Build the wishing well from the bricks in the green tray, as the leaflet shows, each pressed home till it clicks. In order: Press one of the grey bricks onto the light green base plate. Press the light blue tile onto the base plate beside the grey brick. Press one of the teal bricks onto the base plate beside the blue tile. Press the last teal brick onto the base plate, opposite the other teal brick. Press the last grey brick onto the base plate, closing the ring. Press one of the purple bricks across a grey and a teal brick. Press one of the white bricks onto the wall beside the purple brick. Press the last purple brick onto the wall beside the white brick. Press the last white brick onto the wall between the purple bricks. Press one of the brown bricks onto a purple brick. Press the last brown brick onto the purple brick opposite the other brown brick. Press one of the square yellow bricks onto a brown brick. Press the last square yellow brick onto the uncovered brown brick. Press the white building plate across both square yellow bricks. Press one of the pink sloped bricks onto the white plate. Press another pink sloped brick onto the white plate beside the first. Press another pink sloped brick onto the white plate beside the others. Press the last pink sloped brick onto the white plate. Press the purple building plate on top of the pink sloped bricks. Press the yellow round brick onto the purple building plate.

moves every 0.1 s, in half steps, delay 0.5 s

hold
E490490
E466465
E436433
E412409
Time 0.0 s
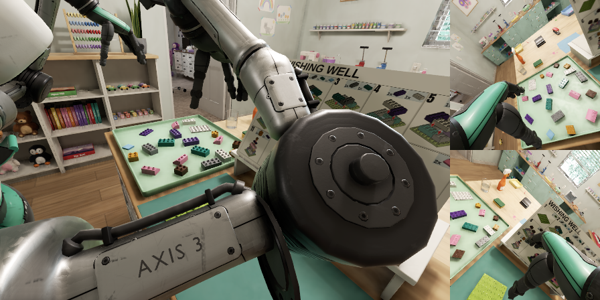C528 R498527352500600500571500570096t515488623i521606624m504606625r487607622l472604602e520524274 L425516411500600500429500430096t515512623i521394624m504394625r487393622l472396602e354533401

E406403
E422419
E452450
hold
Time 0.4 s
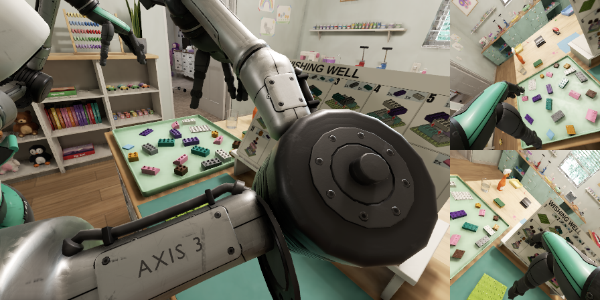C528 R498527352500600500571500570096t515488623i521606624m504606625r487607622l472604602e520524274 L425516411500600500429500430096t515512623i521394624m504394625r487393622l472396602e354533401

hold
hold
hold
hold
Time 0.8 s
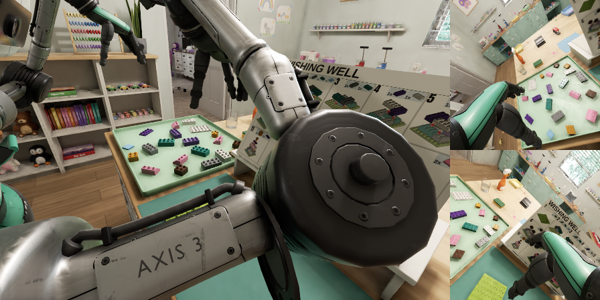C528 R498527352500600500571500570096t515488623i521606624m504606625r487607622l472604602e520524274 L425516411500600500429500430096t515512623i521394624m504394625r487393622l472396602e354533401

hold
E504503
E524518
E554541
E581563
E592571
E579561
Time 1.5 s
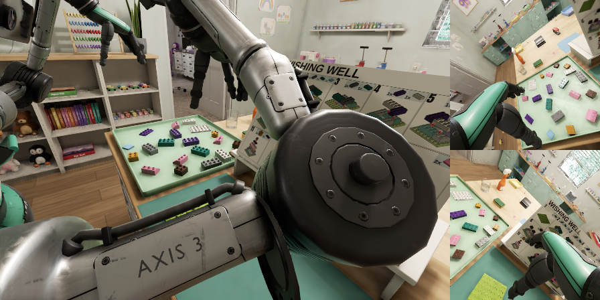C528 R498527352500600500571500570096t515488623i521606624m504606625r487607622l472604602e520524274 L425516411500600500429500430096t515512623i521394624m504394625r487393622l472396602e354533401

hold
hold
hold
hold
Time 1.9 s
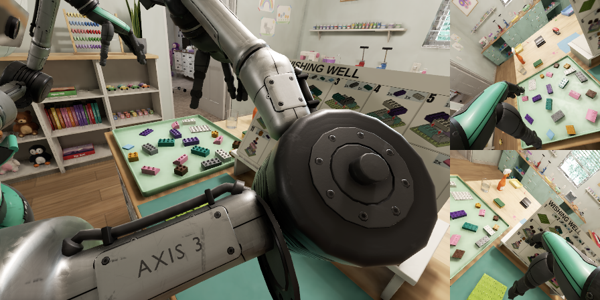C528 R498527352500600500571500570096t515488623i521606624m504606625r487607622l472604602e520524274 L425516411500600500429500430096t515512623i521394624m504394625r487393622l472396602e354533401

hold
hold
hold
hold
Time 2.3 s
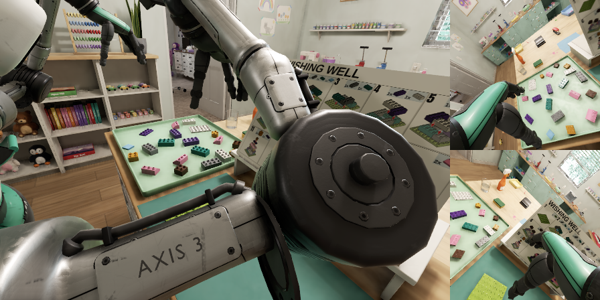C528 R498527352500600500571500570096t515488623i521606624m504606625r487607622l472604602e520524274 L425516411500600500429500430096t515512623i521394624m504394625r487393622l472396602e354533401

Lr500504501
Li501500500m501500500r500524499l501512505
Li502500500m502500500r501558481l505543504
Lr502560455l507563481
Li502500500r502539451l505551456
Lr502512467l503523458
hold
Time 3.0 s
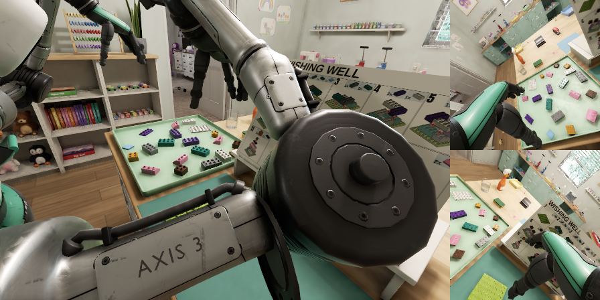C528 R498527352500600500571500570096t515488623i521606624m504606625r487607622l472604602e520524274 L425516411500600500429500430096t515512623i521394624m504394625r487400622l472398604e354533401

Ll500499491
R500500497 Lt500497501i500507501m500504500r500499495l500499495
R503504495501500502500 L500506500t500491501i500512501m500509500
R507510489504500505500e508500471 L502514499t500489501i500514501m500512500e481498495
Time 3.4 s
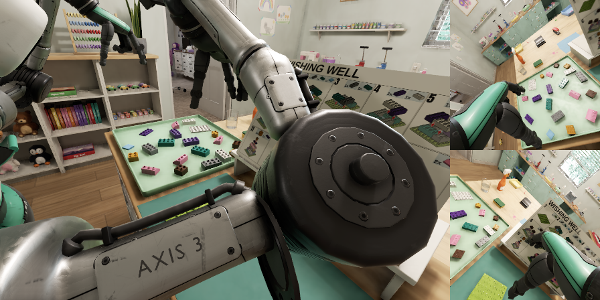C528 R498527352500600500571500570096t515488623i521606624m504606625r487607622l472604602e520524274 L425516411500600500429500430096t515512623i524395624m506394625r489460573l478463569e354533401

R513522477508500507500e515502448 L503524500t500488500i500512500m500512500e469496489
R520532467509500508500e518510425 L504536502500498500500t500489500i500511500m500512500e459498486
R527544456513500513500e519526407 L507552502t500488500i500504500m500512500e456506483
R533550449515500516500 L507560502t500493500i500504500m500505500e455510482
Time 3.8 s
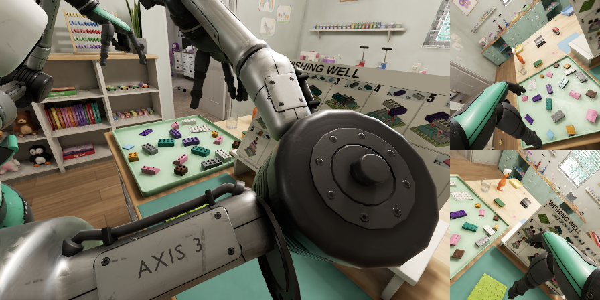C528 R498527352499600500571500570096t515488623i521606624m504606625r487607622l472604602e521524274 L425517411500600500429500430094t515509624i524402625m506398625r490460567l478461560e354533401

R535558444515500516500 L507566502500498500500t500495500m500504500e460514481
R534556446515500516500e492546382 L507564502t500495500i500504500r500500499e464510483
R531554445517500515500 L506562501t499500500i500501500m501501500
R534560446515500516500 L507566502500498500500t500496500i500502500m500502500
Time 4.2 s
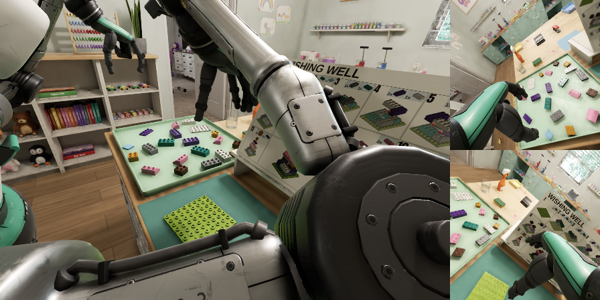C528 R502534346493599507571500570096t515488623i521606624m504606625r487607622l472604602e524526259 L426525411500600500429500429065t515494624i524415626m506413625r490460566l478461560e346533399

R535554447516500518500 L508560504t500501500i500499500m500501500
R534556446516500518500 L505562503
R532554447515500516500 L505562503499498498500i500499500r500500501
R533554449515500516500 L507564502
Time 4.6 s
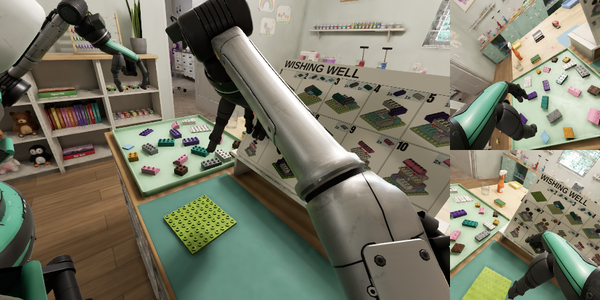C528 R508545336483597517571500570096t515488623i521606624m504606625r487607622l472604602e524534240 L428537412500600500430500429056t515488624i524418626m506417625r490460566l478461560e340535396

R533558449515500516500 L508564504500498500500
R533558449518500516500 L509564505
R533556449518502516500 L508564504502498499500
R533552449515502516500 L507562502502498499500
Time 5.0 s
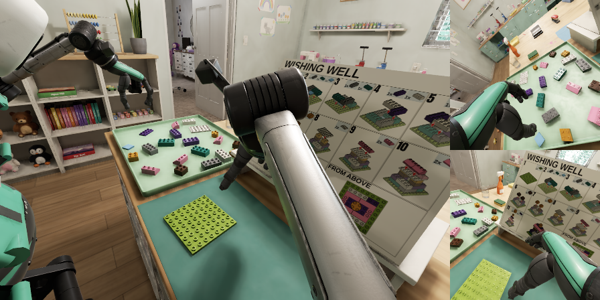C528 R515558324470591530571500570096t515488623i521606624m504606625r487607622l472604602e511537209 L429552412500600500431500428056t515489624i524417626m506418625r490460566l478461560e333536392

R530546454513500513500 L505554503
R525540460511500511500 L505544503500498500500
R519532470509500508500 L504536502
R516524478508500507500e492514493 L503528500
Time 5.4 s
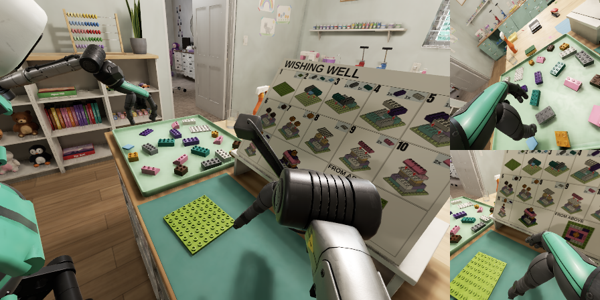C528 R522571313459582541571500571096t515488623i521606624m504606625r487607622l472604602e498530195 L431567413500600500432500427056t515489624i524417626m506418625r490460566l478461560e331537390

R509516485e496514495 L502518499
R504510492502500503500e498510497 L500510500
L500504500
hold
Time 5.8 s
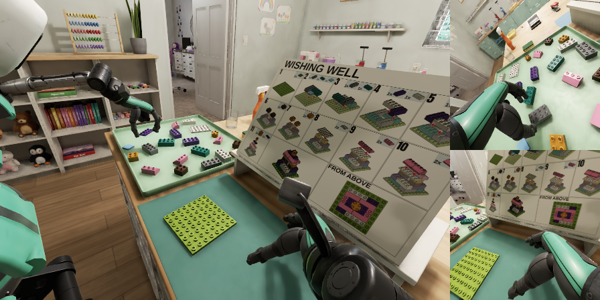C528 R527579305453574548571500570096t515488623i521606624m504606625r487607622l472604602e493529192 L432577414500600500433500426056t515489624i524417626m506418625r490460566l478461560e331538390

hold
hold
L500502500
L500506500
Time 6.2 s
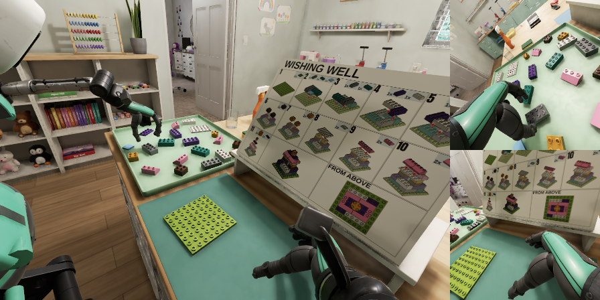C528 R529581303451571550571500570096t515488623i521606624m504606625r487607622l472604602e492531191 L433580414500600500433500426056t515489624i524417626m506418625r490460566l478461560e331538390

L500512500
L499518498
L499526498
L498532501
L498530501
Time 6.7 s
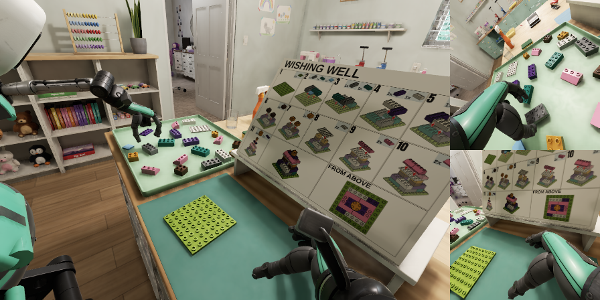C528 R529581303451572550571500570096t515488623i521606624m504606625r487607622l472604602e492532191 L433580414500600500433500426056t515489624i524417626m506418625r490460566l478461560e331538390

L498526501
L499520498
L500516500500498500500
L500510500
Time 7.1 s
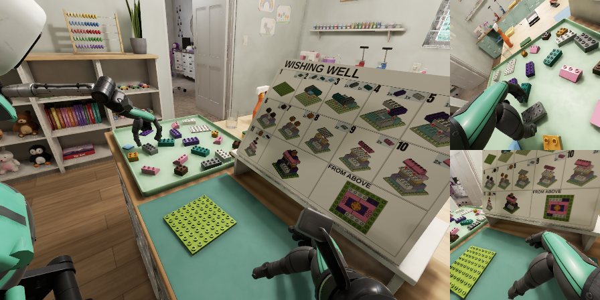C528 R529581303451572550571500570096t515488623i521606624m504606625r487607622l472604602e492532191 L433585414500600500433500426056t515489624i524417626m506418625r490460566l478461560e330539390

L500508500
hold
hold
hold
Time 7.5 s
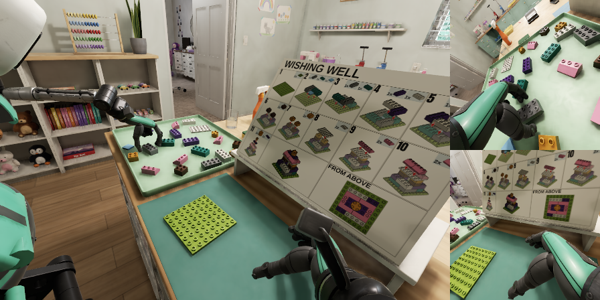C528 R529581303451572550571500570096t515488623i521606624m504606625r487607622l472604602e492532191 L433590414500600500433500426056t515489624i524417626m506418625r490460567l478461560e330539390

Lt500497500i500502500m500503500
Lt500495500i500505500m500505500
Lt500495500
Lt500495500i500505500m500505500
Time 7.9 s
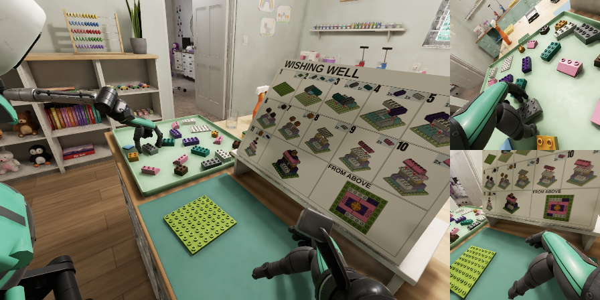C528 R529581303451572550571500570096t515488623i521606624m504606625r487607622l472604602e492532191 L433591414500600500433500426056t515489624i524417626m506418625r490460567l478461560e330539390

Lt500496500i500506500m500505500
Lt500496500i500506500m500505500
Lt500496500i500506500m500505500
Lt500496500i500506500m500505500
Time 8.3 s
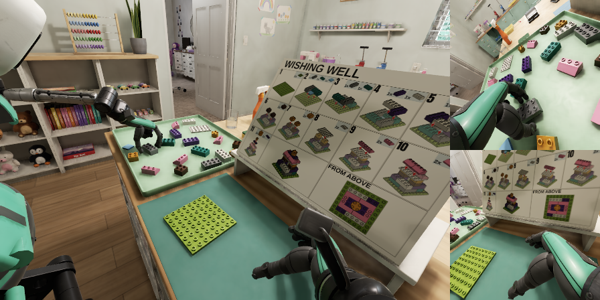C528 R529581303451572549571500570096t515488623i521606624m504606625r487607622l472604602e492532191 L433591414500600500433500426048t515485624i524421626m506422625r490460567l478461560e330540390

Lt500496500i500506500m500505500
Lt500496500i500506500m500505500
Lt500496500i500506500m500505500
Lt500495500i500506500m500505500
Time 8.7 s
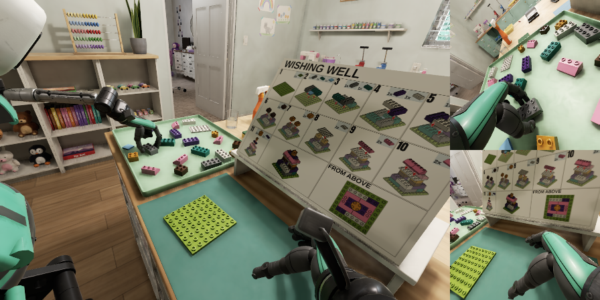C528 R529581303451572549571500570096t515488623i521606624m504606625r487607622l472604602e492532191 L433591414500600500433500426037t515480624i524428626m506428625r490460567l479461560e330540390

Lt500495500i500507500m500505500
Lt500494499i500508499m500506499
Lt500493499i499509499m500506499
Lt500497500i499506499m500506500
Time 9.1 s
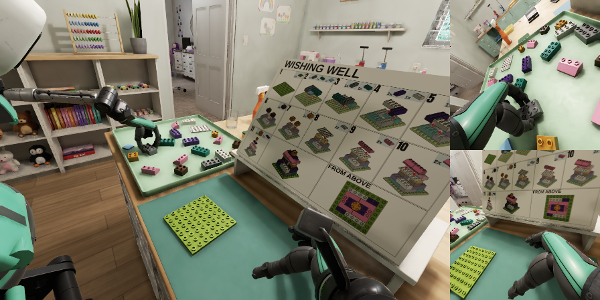C528 R529581303451572550571500570096t515488623i521606624m504606625r487607622l472604602e492532191 L433591414500600500433500426028t515477625i524434626m506433626r490460567l478461560e330540390

Li499503499m500506500
Lt501486497i498509497m500506498r500500499
Lt503468490i497517494m499513493r500500497l501500498
Lt505455481i495524490m499520489
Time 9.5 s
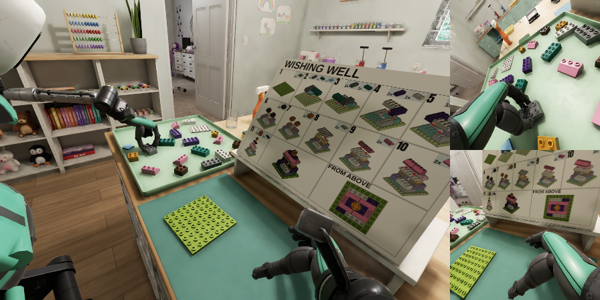C528 R529581303451572550571500570096t515488623i521606624m504606625r487607622l472604602e492532191 L433591414500600500433500426023t515476625i525439626m506437626r490460567l478461560e330539390

Lt506453478i495525489m499521489r500500497l501499497
Lr500500497
L500500500t509453478m495522489r500500497l501500498
Li492524489r500500497l500500498
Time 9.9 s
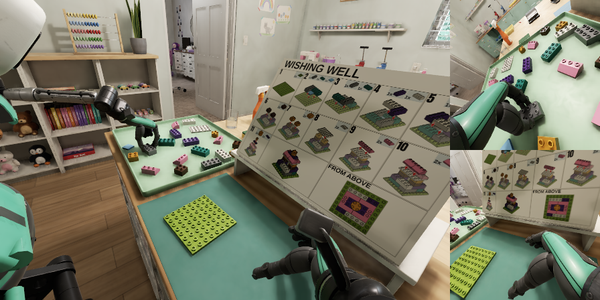C528 R529582303451572550571500570096t515488623i521606624m504606625r487607622l472604602e492532191 L433591414500600500433500426021t515476625i524441626m506439626r490460566l478461559e330540390

Lr500500497l500500498
Lt510453478i493526489m497524488r500500497l500500498
Li492525489r500499497l500499498
Lt516454479m495525487l500499498
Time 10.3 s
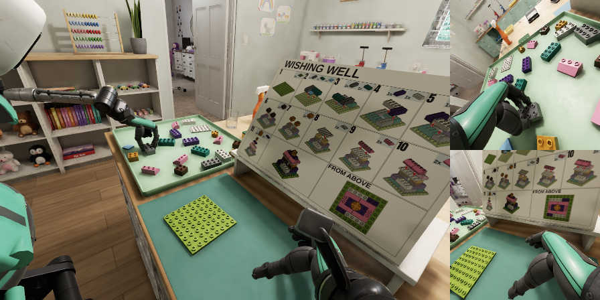C528 R529581303451572550571500570096t515488623i521606624m504606625r487607622l472604602e492532191 L433591414500600500433500426019t510475625i526443626m501439626r490460562l479460556e330539390

Li493525488m497527486l500499498
Lr499499499l500499498
Lt519454479
Lt520458483i493519491m498524487l501500500
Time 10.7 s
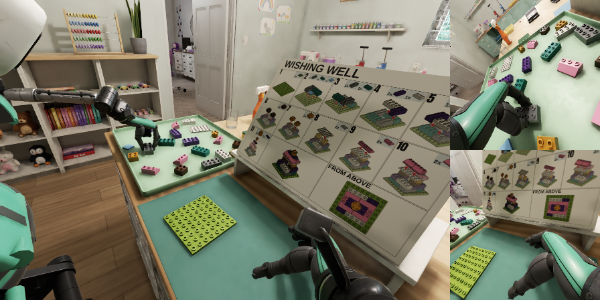C528 R529581303451572550571500570096t515488623i521606624m504606625r487607622l472604602e492532191 L433591414500600500433500426015t502472623i524445626m508438627r491460558l478460554e331540390

Lt519475494i497506497m498513493r500500504l501501503
Lt518496501i498490500m499499497r500500507l501502506
Lt517503503i499488500m500495498r500500507l500500506
Lt513502501i500489499m500495498r500501506l501501505
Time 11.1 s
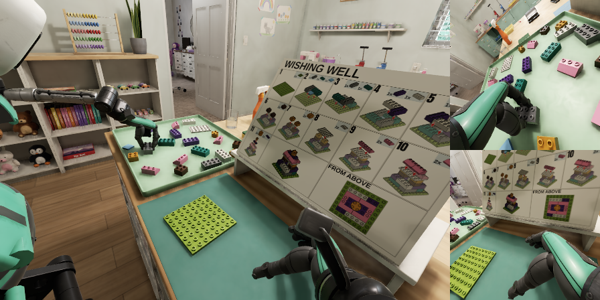C528 R529581303451572550571500570096t515488623i521606624m504606625r487607622l472604602e492532191 L433591414500600500433500426012t498471622i525448626m507438628r490459557l477458551e331540390

L500498500t506501500i499493498m500496499l501501503
Lm500499500
Lt500499500i499500500
Lt499499500
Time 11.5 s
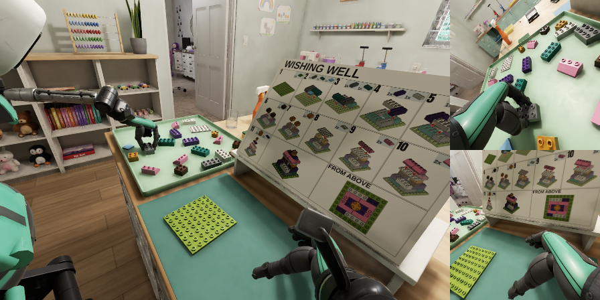C528 R529581303451572550571500570096t515488623i521606624m504606625r487607622l472604602e492532191 L433591414500600500433500426020t508473624i525440627m506436626r490459562l478460555e331540390

Lt499495499i499500500m500502499
Lt500490498i499502499m500504498r500500498l501500498
Lr500500497
Li500503499m500504499l501500497
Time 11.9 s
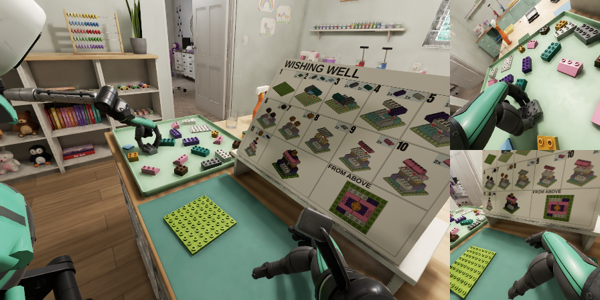C528 R529581303451572550571500570096t515488623i521606624m504606625r487607622l472604602e492532191 L433591414500600500433500426029t515476625i524432626m506431626r490460566l478461560e331540390

Lt500493498m500504499r500500497
Li500503500r500500497l501500498
Lt500494499r500500497l501500498
Lr500500497l500500498
Lr500500497l500500498
Lt500496499i500502499m499503500l500499498
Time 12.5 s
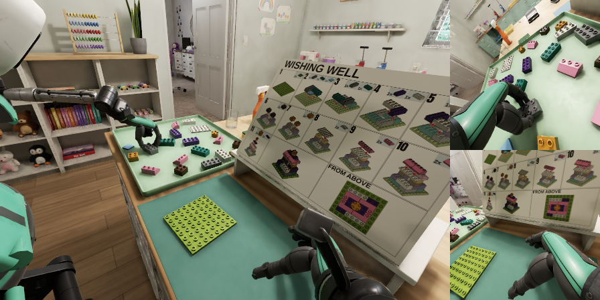C528 R529581303451572550571500570096t515488623i521606624m504606625r487607622l472604602e492532191 L433591414500600500433500426024t515471624i523432625m507432624r490460564l479461557e331540390

Lt500499499m499502500r499499499
Li500501500r499498500
Lt500499500m500502500r499499501l501500501
Lt500495499i500503500m500504499
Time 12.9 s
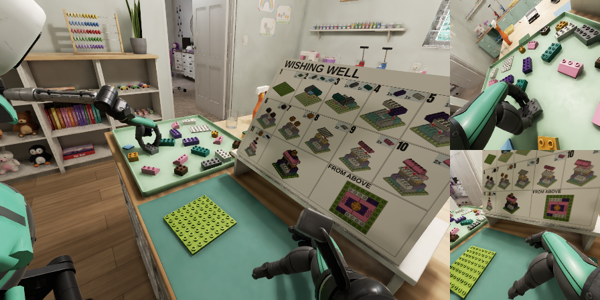C528 R529581303451572550571500570096t515488623i521606624m504606625r487607622l472604602e492532191 L433590414500600500433500426024t515471624i523431625m507432624r491460560l479461555e331540390

Lt500490498i499506499m500506499r500499500l501499500
Lr500499498l500499499
Lt500492498i500504499l500499498
Lt500495499i500502499m500503499r500499498
Lt500497500i500501500m500502500
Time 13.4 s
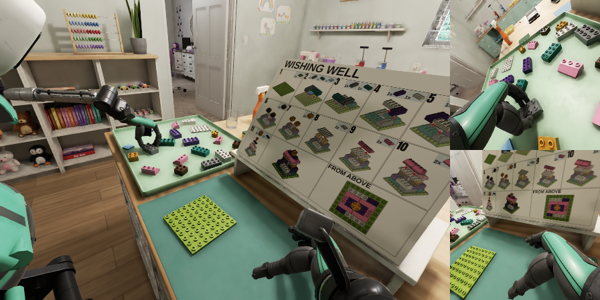C528 R529581303451572550571500570096t515488623i521606624m504606625r487607622l472604602e492532191 L433590414500600500433500426025t515472624i524431625m506432625r490459559l478460554e331540390

Lt500498500i500501500m500501500r499500500l501500500
Lt500499500i500501500r500501502l501500501
L499506498t500499500i500501500r500501503l501501502
L498504497t500499500m500502500r500501503l501501503
L498500497t500499500i500501500r500501503
L499494498m500501500l501500502
L500492500t500499500r500500502l501500502
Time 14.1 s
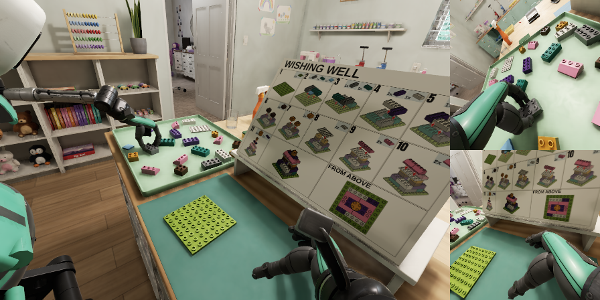C528 R529581303451572550571500570096t515488623i521606624m504606625r487607622l472604602e492532191 L433590414500600500433500426025t515472624i523431625m506432625r490457557l478459552e331539390

L500490500
L500490500r500500502
Ll501501501
L501494502
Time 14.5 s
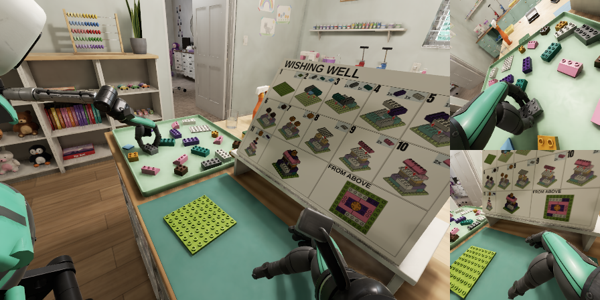C528 R529581303451572550571500570096t515488623i521606624m504606625r487607622l472604602e492532191 L432590414500600500433500426027t515473625i523430625m506432626r490459561l478460555e330539390

Lt499502500i500501500r500500502l500500502
L500498500l500500502
hold
hold
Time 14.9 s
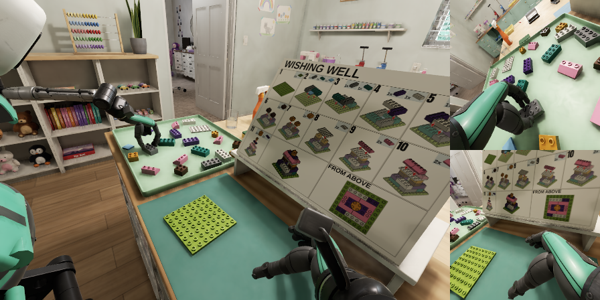C528 R529581303451572550571500570096t515488623i521606624m504606625r487607622l472604602e492532191 L432589414500600500433500426026t516473625i524431625m506432626r490459563l478460557e330539390

hold
hold
hold
hold
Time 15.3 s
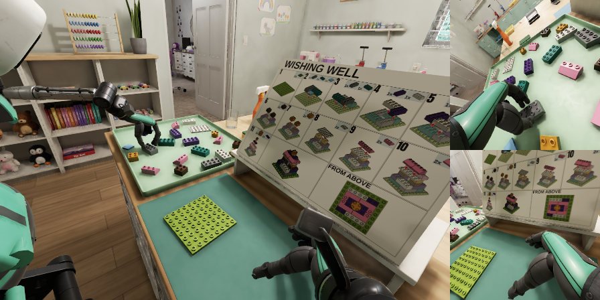C528 R529581303451572550571500570096t515488623i521606624m504606625r487607622l472604602e492532191 L433588414500600500433500426027t515475625i523432625m506432625r490459566l479461560e330539390

hold
hold
hold
hold
Lt500505500i500495500m500495500
Lt500509500i500491500m500490500
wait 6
L500500500
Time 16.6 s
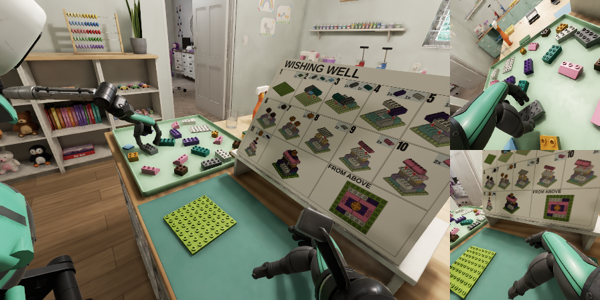C528 R529581303451572549571500570096t515488623i521606624m504606625r487607622l472604602e492532191 L433588414500600500433500426044t515482625i523424625m506423626r490459566l479461560e330539390

L500502500
L499506498500498500500
L499508498
L499510498500496500500
L500512500500496500500
L500512500500496500500
L498508501
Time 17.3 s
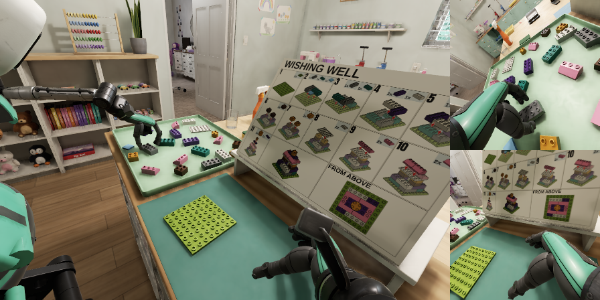C528 R529581303451572549571500570096t515488623i521606624m504606625r487607622l472604602e492532191 L433589414500600500434500425045t515483625i524423625m506423626r490459566l479461560e330539390

L497506500500498500500
L499504498500498500500
hold
hold
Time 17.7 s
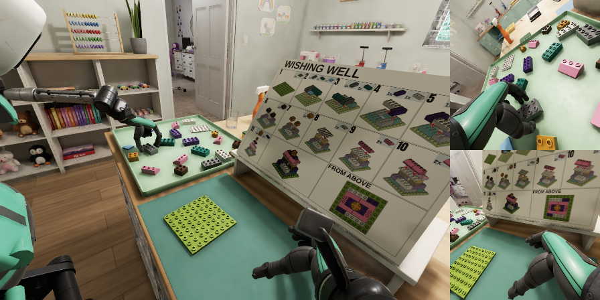C528 R529581303451572549571500570096t515488623i521606624m504606625r487607622l472604602e492532191 L432591414500600500436500424045t515483625i524423625m506423626r490459566l479461560e331540390

L500500500
hold
hold
Lt500493500i500504500m500505500
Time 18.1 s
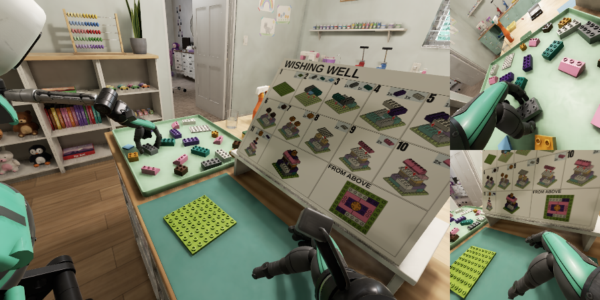C528 R529581303451572550571500570096t515488623i521606624m504606625r487607622l472604602e492532191 L432592414500600500436500423045t515483625i524423625m506423626r490460566l479461560e331540390

hold
Li500505500m500505500
Lt500495500i500504500m500505500
Lt500496500i500504500m500505500
Lt500496500i500504500m500505500
Lt500495500i500504500m500506500
Lt500495500i500505500m500506500
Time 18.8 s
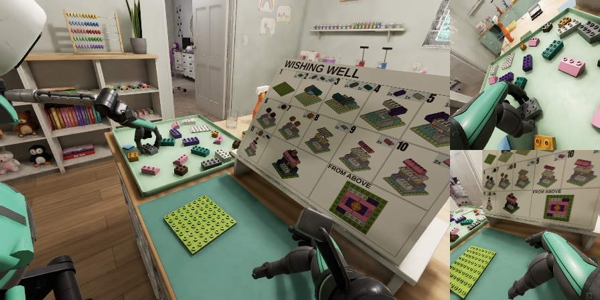C528 R529581303451572549571500570096t515488623i521606624m504606625r487607622l472604602e492532191 L432592414500600500436500423036t515478625i523427625m506427626r490459566l479461560e331540390

Lt500494499i500505500m500506499
Lt500493499i500505500m500507499
Lt500498499i500506500m500507499
Li500507499m500502499
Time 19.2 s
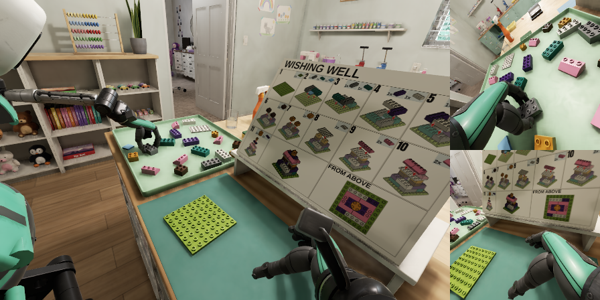C528 R529581303451572550571500570096t515488623i521606624m504606625r487607622l472604602e492532191 L432592414500600500436500423029t515474625i524430625m506431626r490460566l479461560e331540390

Li500508499
Lt500497499i500508499
Lt500493499i499504499m500504499
Lt501487497i498505498m500507498r500500498l500500498
